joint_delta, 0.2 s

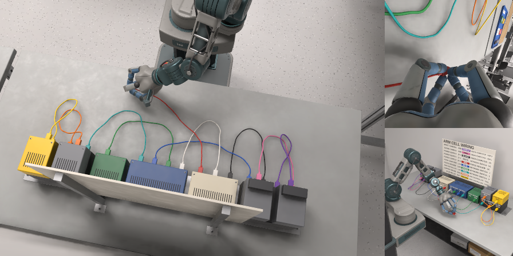R joints -78 95 34 121 44 6 107, 382 -167 62, -1 -72 -69, -72 -47 51, 9, tips 0 -19 155, 9 0 150, 0 9 150, -20 0 156. Torso joints 581. Base. Camera 927 152 1248, -33 -5 -94, -17 98 1

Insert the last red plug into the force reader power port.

R476540455522459452411491t500521488i480500485m500481486r534500476 B500500500
